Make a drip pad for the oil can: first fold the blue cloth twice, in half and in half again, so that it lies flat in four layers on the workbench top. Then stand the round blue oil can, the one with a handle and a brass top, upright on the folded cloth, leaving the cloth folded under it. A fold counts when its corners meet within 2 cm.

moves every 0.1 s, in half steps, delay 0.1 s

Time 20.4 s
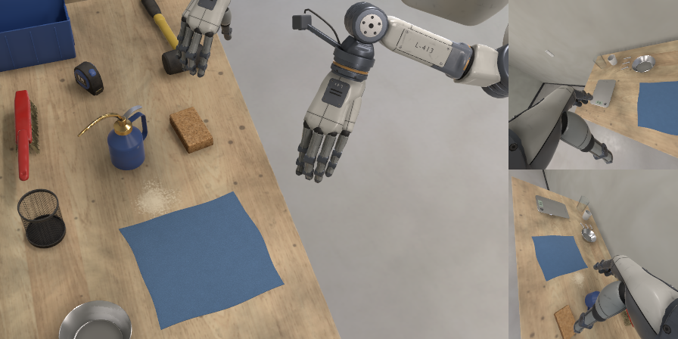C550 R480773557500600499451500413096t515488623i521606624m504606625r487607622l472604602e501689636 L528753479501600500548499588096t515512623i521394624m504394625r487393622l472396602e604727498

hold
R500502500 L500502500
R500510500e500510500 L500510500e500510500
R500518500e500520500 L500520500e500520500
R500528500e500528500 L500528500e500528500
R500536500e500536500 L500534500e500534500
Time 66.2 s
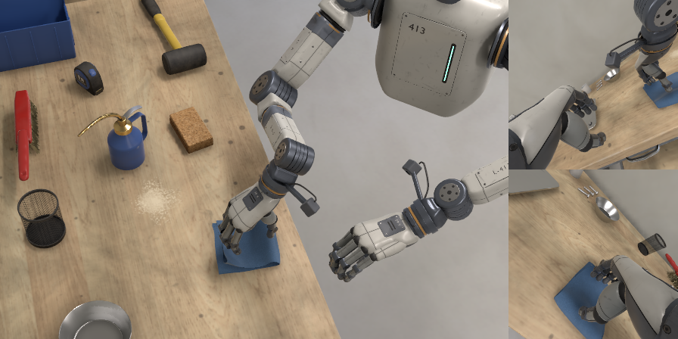C550 R501844490509599505410510458060t515510624i521584626m504584625r487585621l472587609e513810565 L545813460461591486586542530044t515483625i521424625m504423626r487423621l472421609e643749489

R483528488
R491514495
hold
hold
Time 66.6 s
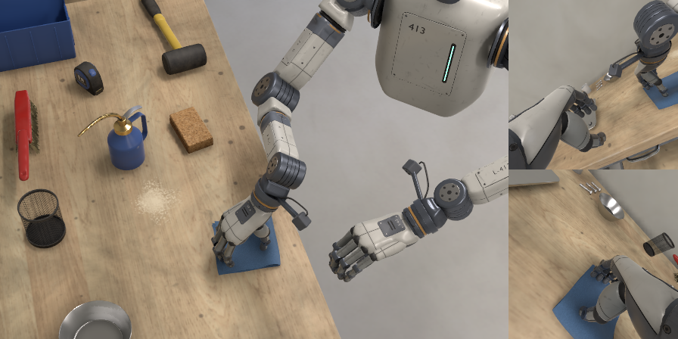C550 R499848489509600504410510458059t515510624i521584626m504584625r487585621l472587609e513810565 L545813460460591486586542530044t515483625i521424625m504423626r487423621l472421609e643750488

hold
hold
R501478498t500499500i500501500m500502500r500501500l500501500
R500454500500502500500
R494428511500510500500
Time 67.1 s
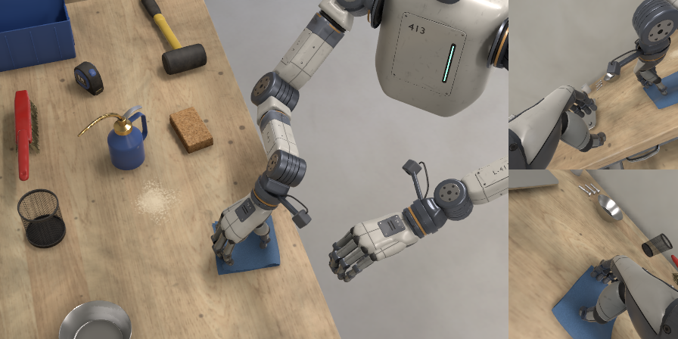C550 R499843488509600504410510458061t515509624i521585626m504585625r487585621l472588609e513809564 L545813460460591486586542530044t515483625i521424625m504423626r487423621l472421609e643750488

R484412526499518502500e477470494
R475410542499520502500
R466414556499522502500
R464424561497522501500e447452530
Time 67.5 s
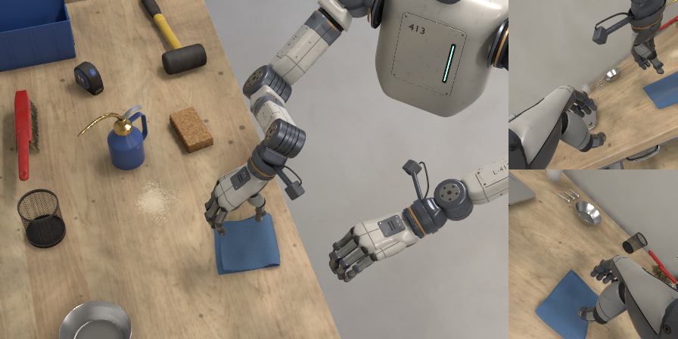C550 R494824497508600502405508471061t515509624i521585626m504586625r487586621l472588609e507803565 L545813460460591486586542530044t515483625i521424625m504423626r487423621l472421609e643750489

R462430565499522502500e418408552
R460436571501524503500e420390565
R458438578499526502500e438392569
R455442580500526500500e457408570
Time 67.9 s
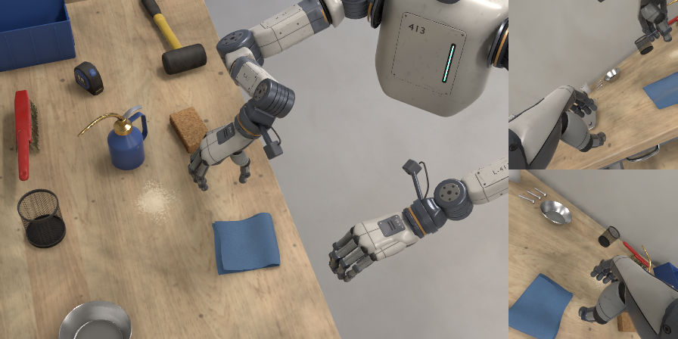C550 R486811509505600500401505486062t515509624i521585626m504586625r487586621l472588609e495788574 L545812460460591486586542530044t515483625i521424625m504423626r487423621l472421609e643750489

R451446580500526500500e470426572
R445452578500524500500e481444572
R439458576499524502500e488454566
R431468575499526502500e493470561
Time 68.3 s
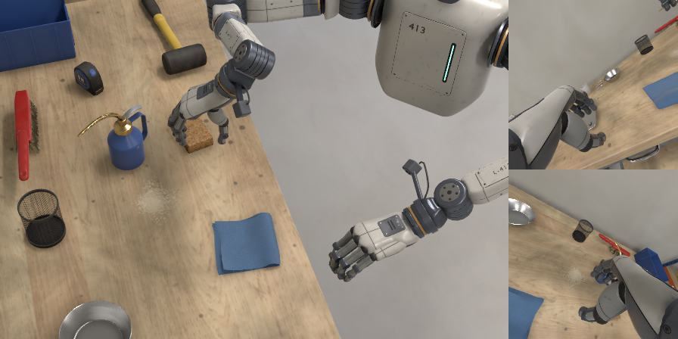C550 R473798528503600498400504507062t515509624i521585626m504586625r487586621l472588609e487769593 L545813460460591486586542530044t515483625i521424625m504423626r487423621l472421609e643750489

R425476573499526502500e501482558
R420486570499524502500
R417494568501524504500
R414504563501524504500
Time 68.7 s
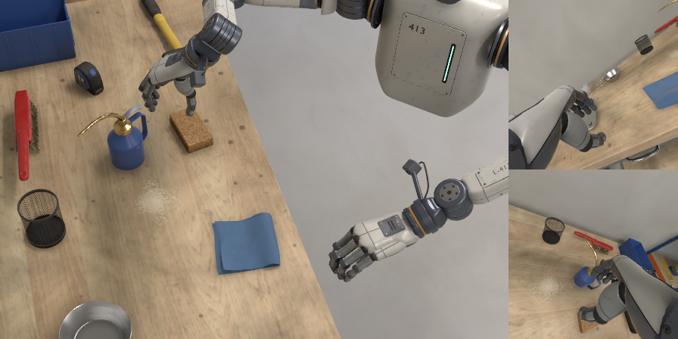C550 R455794544501600496403502526062t515509624i521585626m504586625r487586621l472588609e487767604 L545813460460591486586542530044t515483625i521424625m504423626r487423621l472421609e643750489

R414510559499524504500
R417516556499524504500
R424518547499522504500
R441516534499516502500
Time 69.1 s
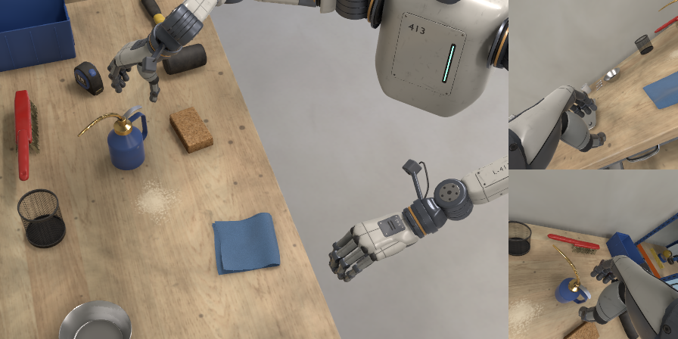C550 R439797555499600496409501541062t515509624i521585626m504586625r487586621l472588609e488768608 L545813460460591486586542530044t515483625i521424625m504423626r487423621l472421609e643750489

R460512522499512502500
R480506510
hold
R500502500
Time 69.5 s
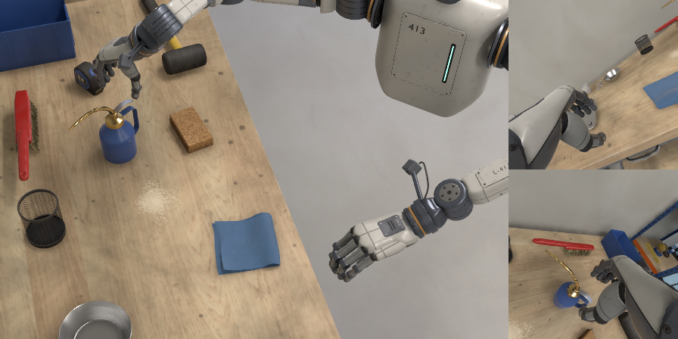C550 R432799559498600495412501547062t515509624i521585626m504586625r487586621l472588609e488768608 L545813460460591486586542530044t515483625i521424625m504423626r487423621l472421609e643750489

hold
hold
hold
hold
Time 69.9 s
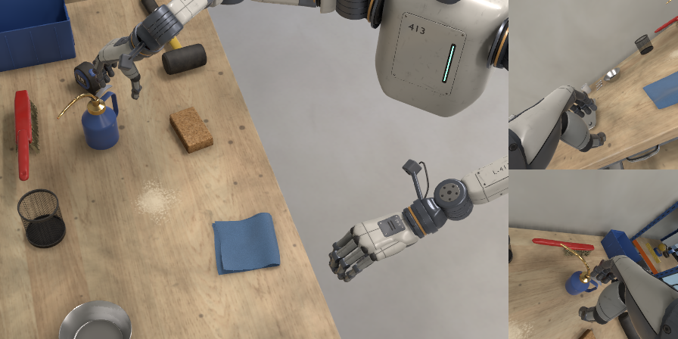C550 R432799559498600495412500547062t515509624i521585626m504586625r487586621l472588609e488768608 L545813460460591486586542530044t515483625i521424625m504423626r487423621l472421609e643750489

R490496511500496500500
R478494522500492500500
R464492536500488500500
R455494544500486500500
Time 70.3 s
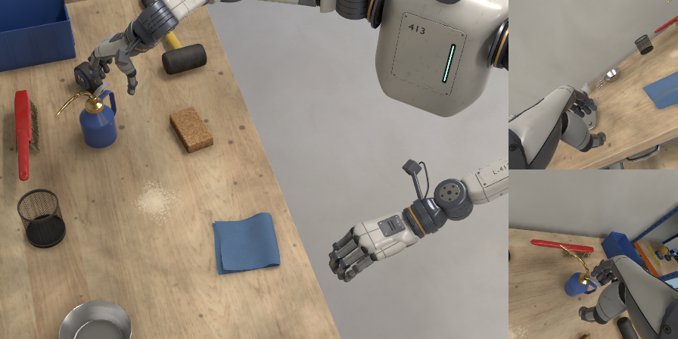C550 R427798563498600495409500542062t515509624i521585626m504586625r487586621l472588609e488768611 L545813460460591486586542530044t515483625i521424625m504423626r487423621l472421609e643750489

R452500547500484500500
R458506542502484501500
R468506531502490501500
R478504520500494500500
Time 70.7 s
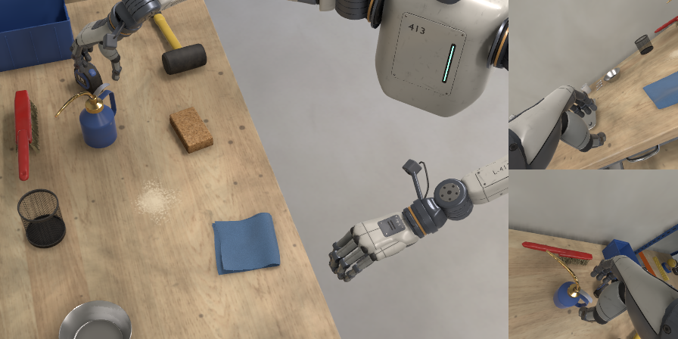C550 R418799572499600495405500533062t515509624i521585626m504586625r487586621l472588609e489768615 L545813460460591486586542530044t515483625i521424625m504423626r487423621l472421609e643750489

R490502511
hold
hold
hold
R499516497t500498500i500502500m500502500r500502500l501502500
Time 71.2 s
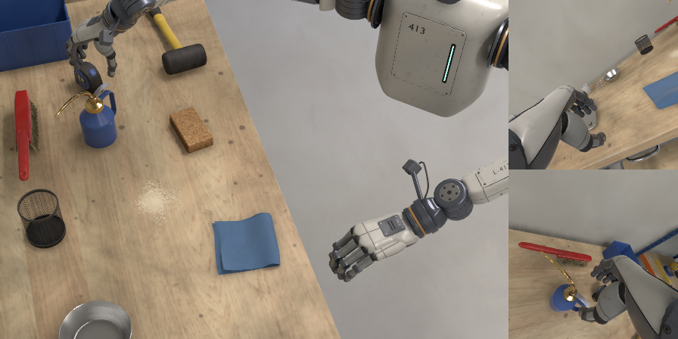C550 R417799573499600495405500531062t515509624i521585626m504586625r487586621l472588609e489768615 L545813460460591486586542530044t515483625i521424625m504423626r487423621l472421609e643750489

R498532495500498500500
R494548494t500498500i500502500l500501500
R494558494
R494564492
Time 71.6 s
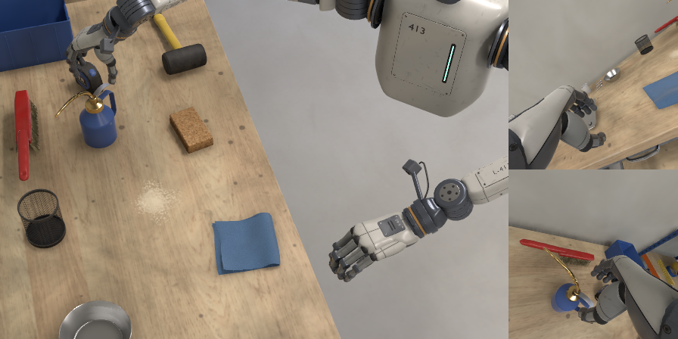C550 R416805573499600495405500531065t515507624i521587626m504587625r487587621l473590609e489769616 L545813460460591486586542530044t515483625i521424625m504423626r487423621l472421609e643750489

R497562490
R496560492
R498554495
R498542495
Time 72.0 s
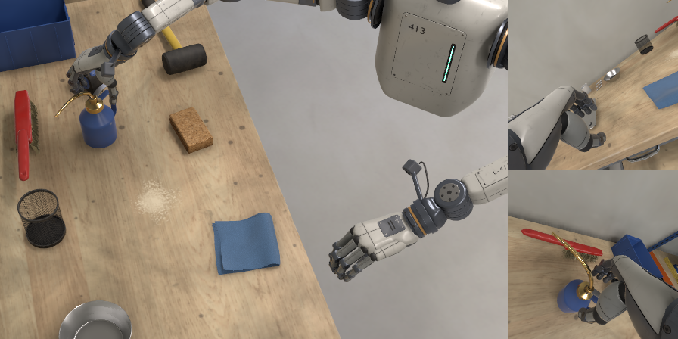C550 R415819571499600495405500531066t515507624i521587626m504588625r487587621l472590609e489771615 L545813460460591486586542530044t515483625i521424625m504423626r487423621l472421609e643750489

R499528496500498500500e499498497
hold
R500502500
hold
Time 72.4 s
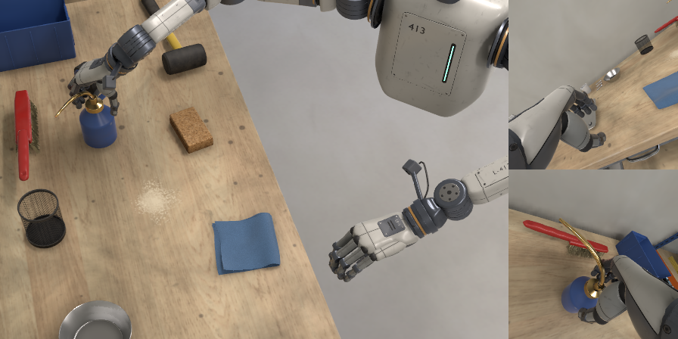C550 R415826570499600495405500530066t515507624i521587626m504588625r487587621l472590609e489772614 L545813460460591486586542530044t515483625i521424625m504423626r487423621l472421609e643750488

hold
Rt500505500i500496500m500495500r500495500l500496500
hold
Rt500505500i500496500m500495500r500495500l500496500
Rt500504500i500496500m500495500r500495500l500495500
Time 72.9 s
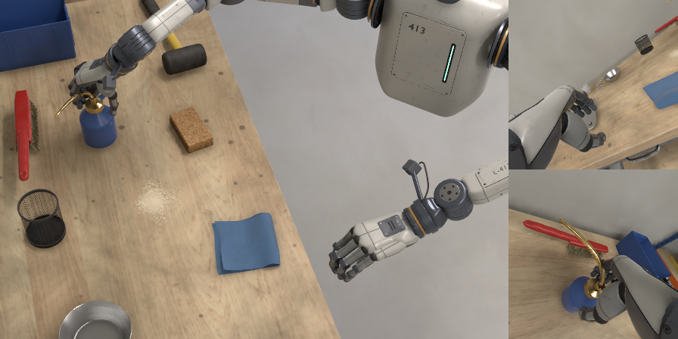C550 R415826570499600495405500530059t515510624i521584626m504584625r487584621l472586609e489772614 L545813460460591486586542530044t515483625i521424625m504423626r487423621l472421609e643750488

Rt500504500i500495500m500495500r500495500l500495500
Rt500504500i500495500m500495500r500495500l500496500
Rt500504500i500495500m500501500r500495500l500496500
Rt500504500i500495500m500501500r500495500l500495500
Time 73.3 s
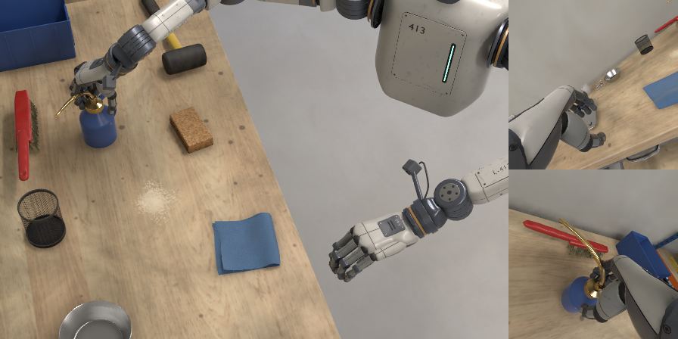C550 R415826570499600495405500530049t515515624i521579626m504579625r487578622l472580609e489772614 L545813460460591486586542530044t515483625i521424625m504423626r487423621l472421609e643750488

Rt500504500i500499500r500495500l500495500
Rt500504500r500495500l500495500
Rt500504500r500495500l500495500
Rt500504500r500495500l500495500
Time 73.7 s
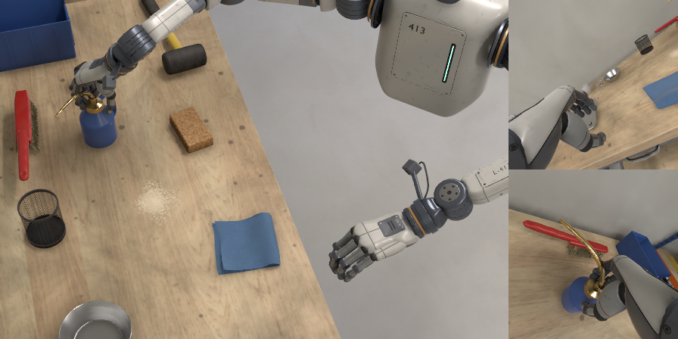C550 R415826570499600495405500530044t515520624i521578626m504580625r487570622l472573609e489772614 L545813460460591486586542530044t515483625i521424625m504423626r487423621l472421609e643750488

Rt500504500r500495500l500495500
Rt500504500r500495500l500495500
Rt499504500r500499500l500495500
Rt499504500r500501500l500494500
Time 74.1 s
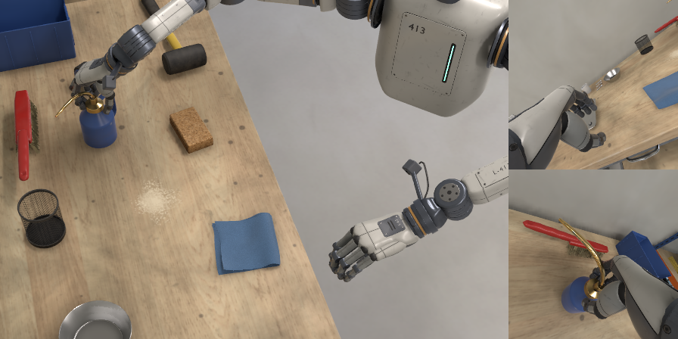C550 R415826570499600495405500530040t516524624i521578626m504580625r487566622l472568609e489772614 L545813460460591486586542530044t515483625i521424625m504423626r487423621l472421609e643750488

Rt500504500l500494500
Rt500504500l501494500
Rt500499500r500503500l500497500
Rt501507498i500494499m500498500r500506500l500515500
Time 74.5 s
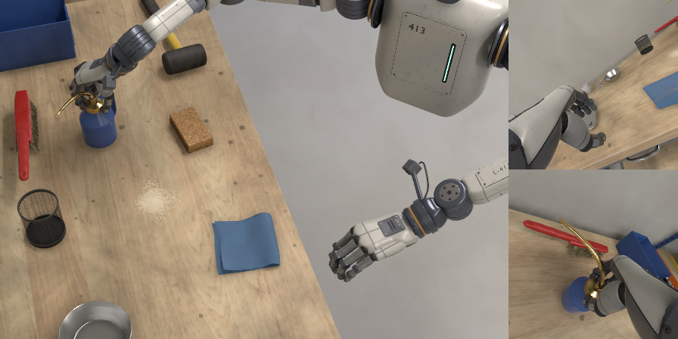C550 R415826570499600495405500530036t515528625i521578626m504580625r487567622l472560609e489772614 L545813460460591486586542530044t515483625i521424625m504423626r487423621l472421609e643750488

Rt501516495i500490498m500495499
hold
Rm500495499
Rr500499499
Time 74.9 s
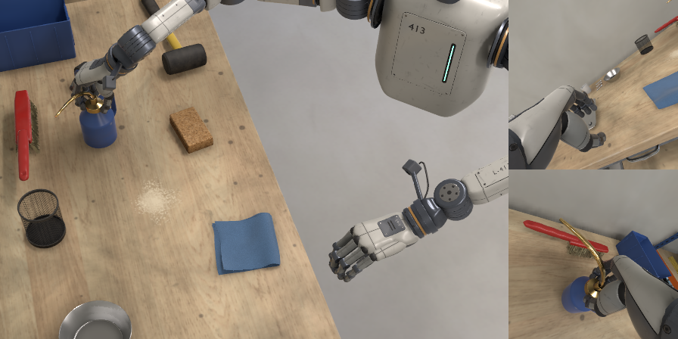C550 R415826570499600495405500530033t515530624i521576625m504579625r487573622l472574609e489772614 L545813460460591486586542530044t515483625i521424625m504423626r487423621l472421609e643750488

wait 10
R500498500
R500490500
R500478500
R500460500t501514496i499491499m501495499r501499500
R502448501t502517495i499489499m501494499
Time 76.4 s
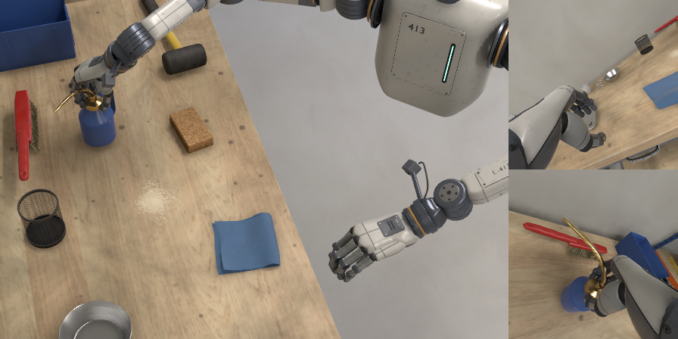C550 R415822570499600495405500530033t515530624i521576625m504580625r487571621l472575609e489771614 L545813460461591486586542530044t515483625i521424625m504423626r487423621l472421609e643750488

R500444500t502519494i499488498m501493499
R500448500i499487498
R500468500t502520493m500492498
hold
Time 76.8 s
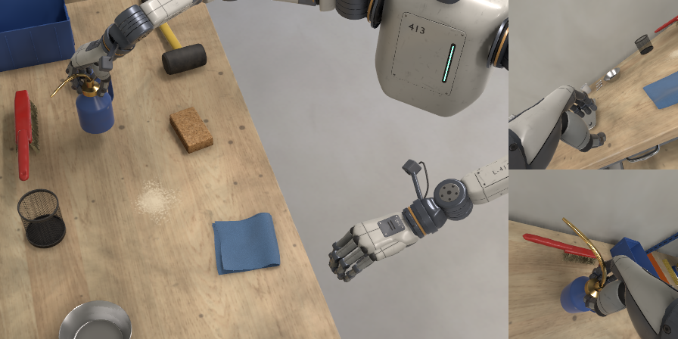C550 R415812570499600495405500530032t515531624i521576626m504580625r488571621l472575609e489770614 L545813460461591486586542530044t515483625i521424625m504423626r487423621l472421609e643750488

hold
hold
R512498489500498500500
R527494478500494500500
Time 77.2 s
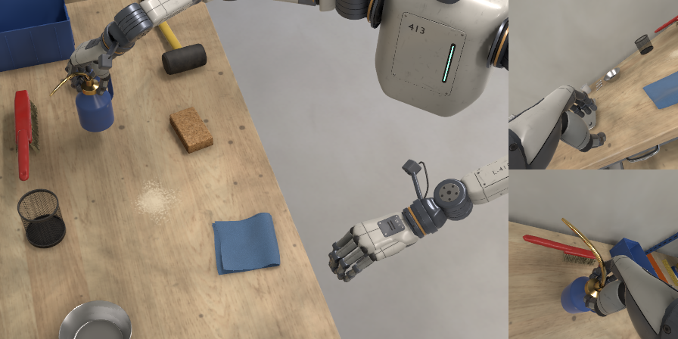C550 R416812570499600495404501530032t515531624i521576626m504579625r488571621l472575609e489770614 L545813460461591486586542530044t515483625i521424625m504423626r487423621l472421609e643750488

R545492463499488502500
R558490450499482502500
R567490441500480500500
R571490438501478498500
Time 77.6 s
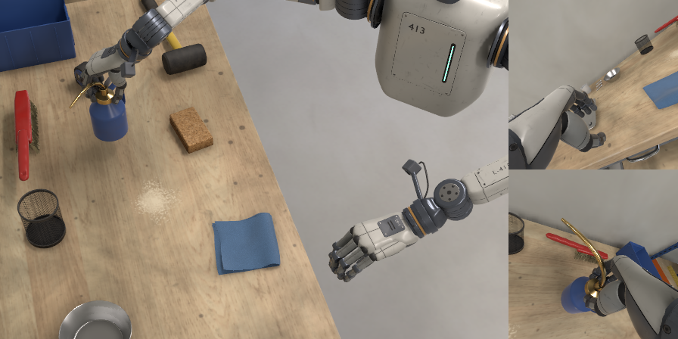C550 R426811561498600495402499520032t515531624i521576626m504579625r488571621l472575609e489769616 L545813460461591486586542530044t515483625i521424625m504423626r487423621l472421609e643750488

R570490440501478498500
R570488440500480500500
R571488438500480500500
R569488437500480500500
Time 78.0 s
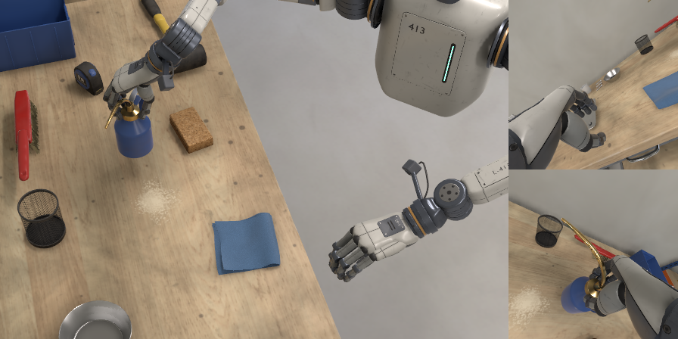C550 R443808546499600495400499502032t515531624i521576626m504579625r488571621l472575609e489770614 L545813460461591486586542530044t515483625i521424625m504423626r487423621l472421609e643750488

R569488437501480498500e493496472
R571486438501480498500
R571486438498482499500 L500500500500498500500
R571488438498482499500 L500500500
